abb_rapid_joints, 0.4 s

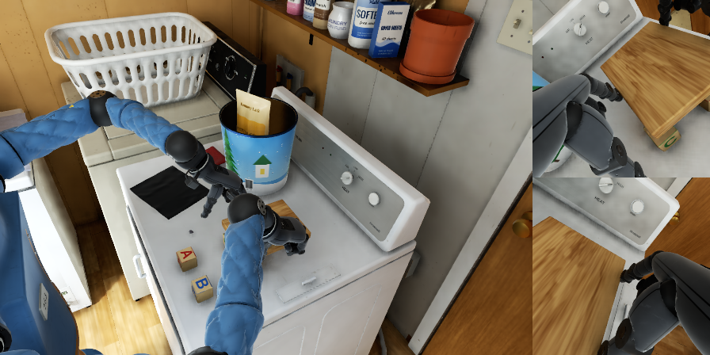R joints 100 34 -88 93 -120 74 -110, 642 -142 99, 1 9 -100, 100 -10 0, 64, tips 18 -8 122, 29 102 125, 6 44 75, -13 40 67. L joints 103 25 -90 97 66 -74 68, 582 39 100, -8 -6 -100, -98 16 7, 72, tips 17 13 122, 29 -107 123, 6 -44 75, -13 -40 67. Torso joints 305. Camera 312 -605 782, 40 66 -64, 87 -49 3
T_ROB_R: MoveAbsJ [99.8,33.6,-87.7,92.8,-120.3,74.5,-109.8], vmax, fine, tool0;
T_ROB_R: g_MoveTo 64.4;
T_ROB_R: Set_thumb [17.6,-8.1,122.4];
T_ROB_R: Set_index [28.6,101.5,124.9];
T_ROB_R: Set_middle [5.6,44.1,75.0];
T_ROB_R: Set_ring [-13.1,39.9,66.9];
T_ROB_L: MoveAbsJ [102.6,24.5,-89.7,96.5,66.2,-74.2,68.0], vmax, fine, tool0;
T_ROB_L: g_MoveTo 72.2;
T_ROB_L: Set_thumb [16.8,13.0,121.8];
T_ROB_L: Set_index [29.2,-107.5,122.9];
T_ROB_L: Set_middle [5.6,-44.1,75.0];
T_ROB_L: Set_ring [-13.1,-40.2,67.0];
Set_torso [304.6];

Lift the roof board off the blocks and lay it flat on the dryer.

T_ROB_R: MoveAbsJ [98.9,23.3,-86.6,69.8,-116.6,66.2,-123.4], vmax, fine, tool0;
T_ROB_R: g_MoveTo 60.9;
T_ROB_R: Set_thumb [28.6,-5.7,123.4];
T_ROB_R: Set_index [28.6,102.3,124.1];
T_ROB_R: Set_middle [5.6,44.1,74.9];
T_ROB_R: Set_ring [-12.9,40.0,66.8];
T_ROB_L: MoveAbsJ [100.5,17.4,-87.6,77.3,68.6,-67.4,53.5], vmax, fine, tool0;
T_ROB_L: g_MoveTo 77.2;
T_ROB_L: Set_thumb [16.8,12.6,122.0];
T_ROB_L: Set_index [30.2,-117.5,117.8];
T_ROB_L: Set_middle [5.6,-44.1,74.9];
T_ROB_L: Set_ring [-12.9,-40.2,66.9];
